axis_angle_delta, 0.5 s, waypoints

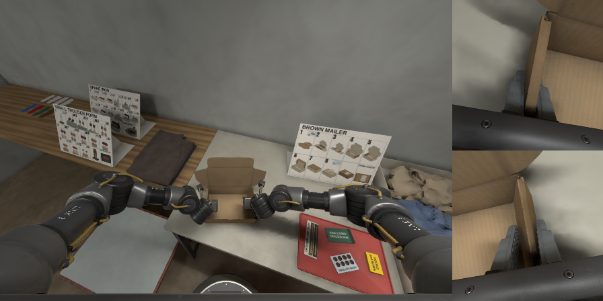R 502 -125 840, 52 5 -86, 2 -100 -4, 23. L 500 93 822, 56 1 -83, 0 -100 -1, 9. Base. Head 0 48. Camera 125 0 1621, 67 0 -74, 0 -100 0

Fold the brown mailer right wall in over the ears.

right position: 0.0 -0.7 -1.4; rotation: -0.49 -0.80 -0.34 5.1; gripper: 0.9
left position: 0.1 0.0 -0.6; rotation: -0.11 -0.95 -0.29 1.6; gripper: 0.8
base: 0.0 0.0 0.0
